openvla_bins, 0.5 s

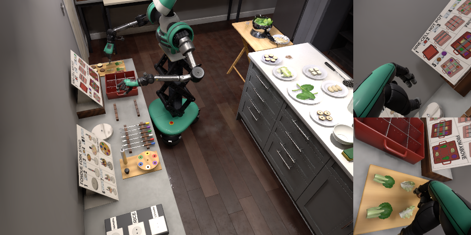R -579 -535 2301, -9 51 86, -24 82 -51, 70, tips 15 -12 123, 15 101 125, 6 44 74, -10 40 66, -22 39 60. L -380 -179 1789, -60 71 35, 78 43 46, 31, tips 15 -24 124, 23 -70 125, 6 -70 125, -10 -40 66, -22 -38 59. Base. Camera 1435, 0 -67 -74

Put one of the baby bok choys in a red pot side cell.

168 143 103 100 98 62 185 128 128 128 128 128 128 128 128 128 128 128 128 128 128 128 128 128 128 128 128 128 83 128 128 128 128 128 128 128 128 128 128 128 128 128 128 128 128 128 128
